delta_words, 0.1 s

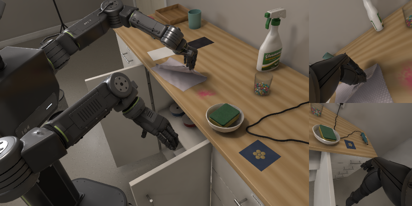R -55 547 493, 0 100 0, 94 0 -35, 81, tips 13 -10 103, 18 89 104, 3 90 105, -11 90 102, -24 88 86. L 87 603 943, 1 100 1, -66 2 -75, 0, tips 11 -32 106, 17 -43 106, 4 -42 106, -11 -38 103, -23 -40 92. Camera 1562, -8 64 76, 99 13 0

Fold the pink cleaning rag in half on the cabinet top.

R right 0 L left 20 down 23 near 30 cw 2 tipleft 1t503480493i500510496m500505497r500500500l500500500
